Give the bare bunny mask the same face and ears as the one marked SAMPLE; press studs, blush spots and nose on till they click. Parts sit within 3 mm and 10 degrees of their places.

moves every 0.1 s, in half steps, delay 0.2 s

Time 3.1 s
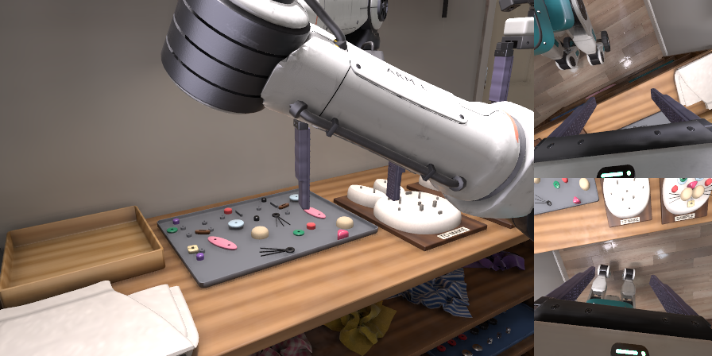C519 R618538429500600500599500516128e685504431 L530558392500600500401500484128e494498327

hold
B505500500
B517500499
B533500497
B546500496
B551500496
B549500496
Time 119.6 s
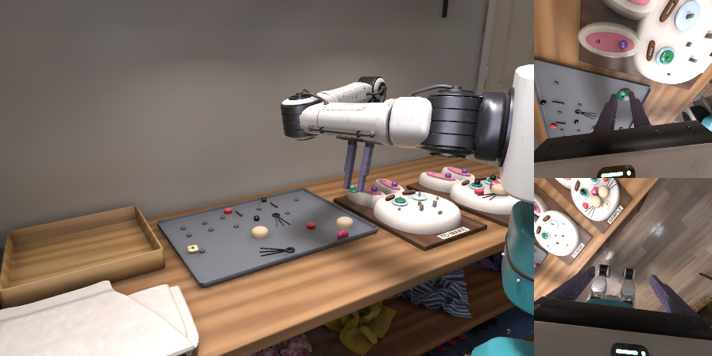C519 R669538447500600500589500454128e724504409 L563596505482595476581500441028e523539467

L605504510500488500500e568480544
L605504510499488498500e573482541
L603504511499488498500e573486533
L595504509502490499500e572492529
L578504506502492499500
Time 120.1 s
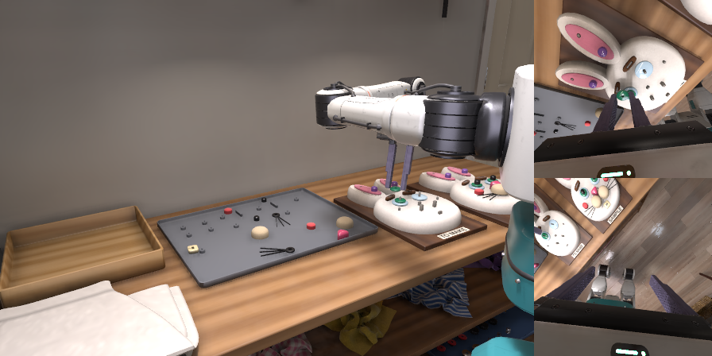C519 R669538447500600500589500454128e724504409 L592598508485595473587500451028e543535479

L551502505500494500500
L521502503
hold
hold
hold
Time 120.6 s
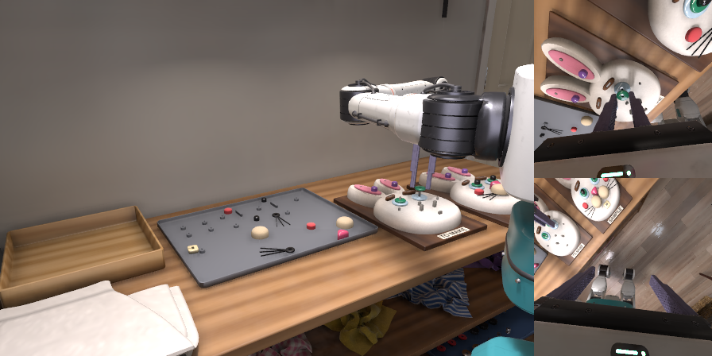C519 R669538447500600500589500454128e724504409 L604598509486595472589500455028e553535482

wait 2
L500504500
L500508500
L500512500
L500514500
L500514500
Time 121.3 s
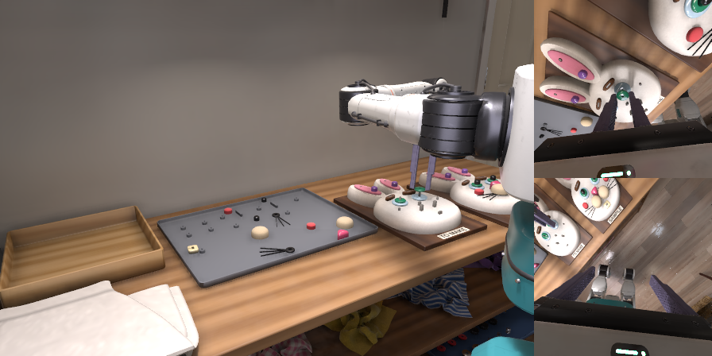C519 R670538447500600500589500454128e724504409 L604600509486595472589500455028e553536482

L500514500
L500514500
L500510500
hold
hold
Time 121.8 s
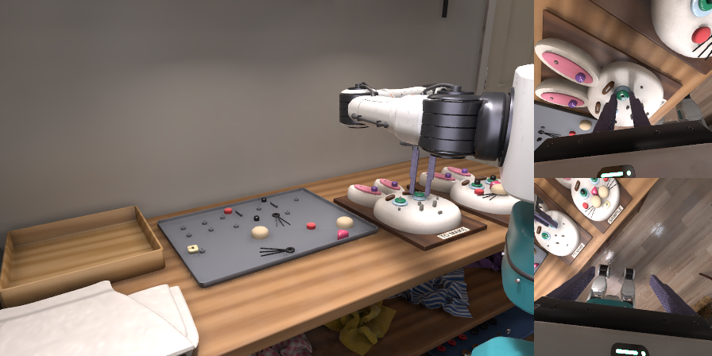C519 R670538447500600500589500454128e724504409 L603603509486595472589500455028e553537482

L500502500500500500515
L500502500500500500509
hold
hold
hold
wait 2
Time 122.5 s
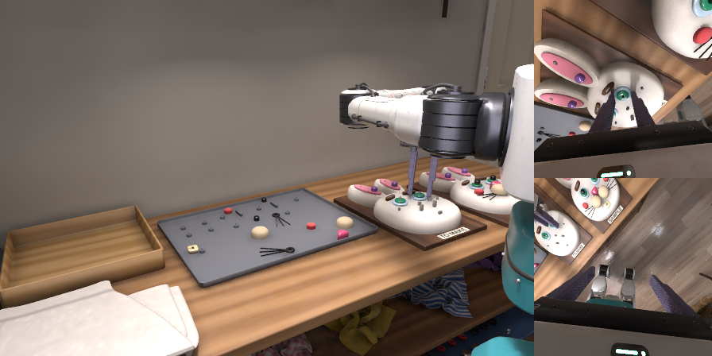C519 R670538447500600500589500454128e724504409 L604603509486595472589500455037e553537482

hold
L494476499502500499500
L480454499503500498503
L447460499505500497500
L413480500505500497497
L399494500505500497500
L398500498507500496493
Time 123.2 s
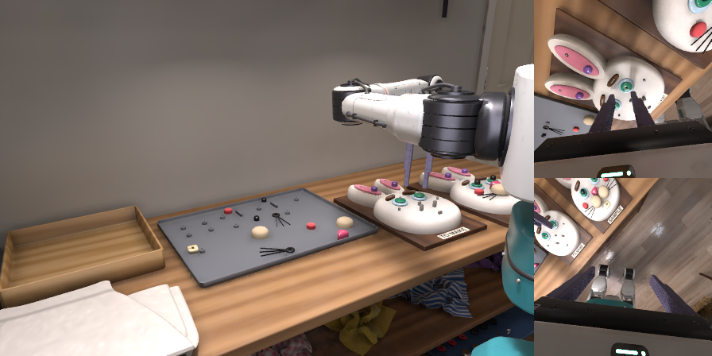C519 R670538447500600500589500454128e724504409 L595596509487596475589500455038e541534479

L396504499508500497500
L396504499506500498492
L396504499505500497500
L397504501507500496500
L397508501508500497500
